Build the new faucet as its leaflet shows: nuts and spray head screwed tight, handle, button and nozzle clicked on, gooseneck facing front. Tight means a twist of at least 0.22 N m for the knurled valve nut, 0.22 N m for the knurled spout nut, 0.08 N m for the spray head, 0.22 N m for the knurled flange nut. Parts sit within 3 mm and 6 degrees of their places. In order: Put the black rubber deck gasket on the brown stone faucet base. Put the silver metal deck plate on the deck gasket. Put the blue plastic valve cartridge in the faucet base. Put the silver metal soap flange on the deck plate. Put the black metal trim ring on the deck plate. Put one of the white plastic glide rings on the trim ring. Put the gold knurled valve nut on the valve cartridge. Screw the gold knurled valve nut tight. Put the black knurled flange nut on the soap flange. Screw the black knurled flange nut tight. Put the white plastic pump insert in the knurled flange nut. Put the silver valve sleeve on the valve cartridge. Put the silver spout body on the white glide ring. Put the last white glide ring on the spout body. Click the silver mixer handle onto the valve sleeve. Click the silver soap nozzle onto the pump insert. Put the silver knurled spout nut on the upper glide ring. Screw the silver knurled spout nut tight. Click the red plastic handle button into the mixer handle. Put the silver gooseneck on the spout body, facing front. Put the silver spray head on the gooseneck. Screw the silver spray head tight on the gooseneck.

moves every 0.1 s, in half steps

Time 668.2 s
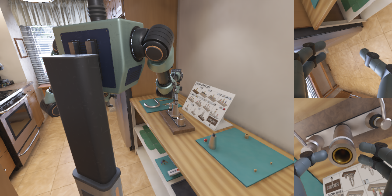C521 R553611513500600499498501600050t500466631i512533632m488533632e526558439 L423612533516572568478570432060t500539645i512462647m488462646e372571425

R501498497500388500500
R501498497500386500500
R499498498500388500500
R498498496500388500500
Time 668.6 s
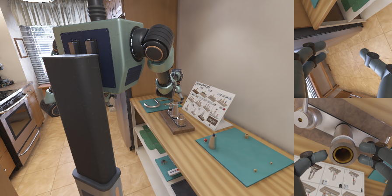C521 R554611513501600499433501574050t500466631i512533632m488533632e526558439 L423612533516572568478570432060t500539645i512462647m488462646e372571425

R498498496501388502500
R500498496501386502500
R501498497500388500500
R501498497500388500500
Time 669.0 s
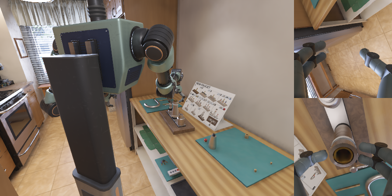C521 R554611513500600500400500493050t500466631i512533632m488533632e526558438 L423612533516572568478570432060t500539645i512462647m488462646e372571425

R499498498500386500500
R499498498500392500500
R499498498502430499500
hold
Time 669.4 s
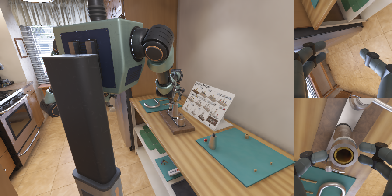C521 R554611513500600500428500431050t500466631i512533632m488533632e526558439 L423612533516572568478570432060t500539645i512462647m488462646e372571425

R500498496500496500500
hold
hold
Rt500505499i500496499m500496499
R499498498i500495499m500495499
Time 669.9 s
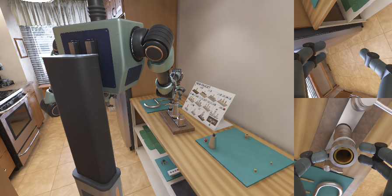C521 R554611513500600500429500429049t500467631i512533632m488532632e526558439 L423612533516572568478570432060t500539645i512462647m488462646e372571425

hold
Rt500504499i500496499m500494499
Rt500507500i500494500m500495500
Rt500506500m500495500
